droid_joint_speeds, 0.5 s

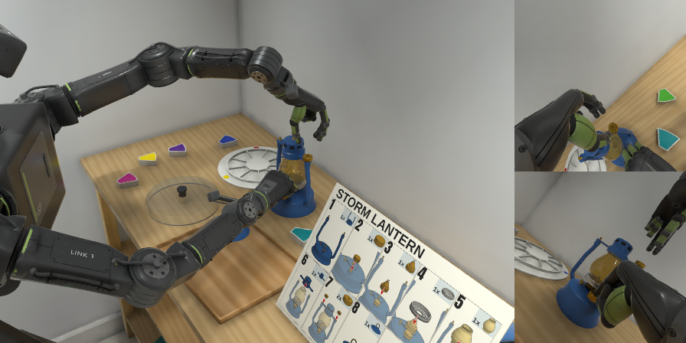R joints 61 -2 -75 55 -160 5 -142, 619 216 68, 43 55 -72, 45 56 70, 0, tips 21 44 81, 17 48 125, 6 44 74, -10 40 66, -22 38 60. L joints 104 25 -94 60 70 -76 55, 679 199 240, 1 0 -100, -95 -30 -1, 35, tips 15 -21 124, 24 -72 125, 6 -72 125, -10 -40 66, -22 -39 60. Torso joints 361. Base. Camera 482 -962 870, 5 85 -53, 100 -7 -2

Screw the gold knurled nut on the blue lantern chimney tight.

[0.00, 0.00, 0.00, 0.00, 0.00, 0.00, 0.00, 1.00, 0.000, 0.000, 0.000, 0.000, 0.000, 0.000, 0.000, 0.000, 0.000, 0.000, 0.000, 0.000, 0.000, 0.000, 0.000, 0.01, 0.00, 0.01, -0.01, 0.00, -0.01, -0.01, 0.63, 0.000, 0.000, 0.000, 0.000, 0.000, 0.000, 0.000, 0.000, 0.000, 0.000, 0.000, 0.000, 0.000, 0.000, 0.000, 0.000, 0.000, 0.000, 0.000]
